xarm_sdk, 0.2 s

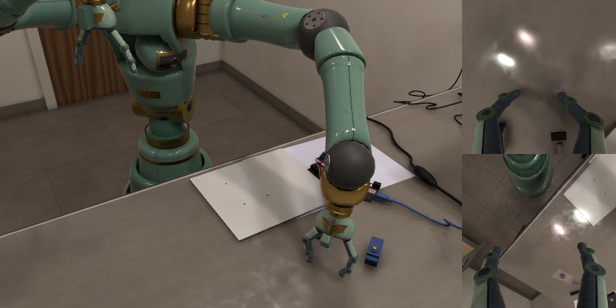R 351 71 271, 0 0 -100, 0 100 0, 83, tips 0 -49 96, 0 49 97. L 448 460 24, 17 -4 -99, -26 -96 0, 41, tips 0 27 97, 0 -26 97. Camera 924 442 536, -80 -23 -56, -27 96 0
right.set_servo_cartesian([350.5, 70.5, 270.8, -179.8, -0.1, -179.9])
right.set_gripper_position(850)
right.move_thumb(0.0, -49.5, 96.5)
right.move_index(0.0, 49.0, 96.9)
left.set_servo_cartesian([447.9, 460.4, 24.3, -180.0, -9.9, -15.3])
left.set_gripper_position(424)
left.move_thumb(0.0, 26.5, 96.5)
left.move_index(0.0, -25.8, 96.9)

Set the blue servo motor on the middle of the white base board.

right.set_servo_cartesian([350.2, 70.5, 271.0, -179.9, 0.0, -179.9])
left.set_servo_cartesian([444.8, 463.5, 46.8, -180.0, -9.9, -15.3])
left.move_thumb(0.0, 26.6, 96.8)
left.move_index(0.0, -26.1, 96.9)
